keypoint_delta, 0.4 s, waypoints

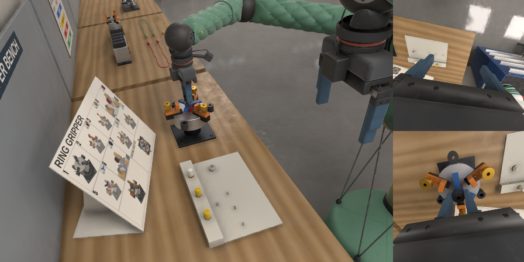R -84 531 892, 0 100 0, 34 0 -94, 27. L 216 310 419, 0 100 0, 24 0 -97, 110. Camera 686, -6 61 79, 99 10 0

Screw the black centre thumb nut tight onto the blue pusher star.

R500499499526501474473501529 L500500500
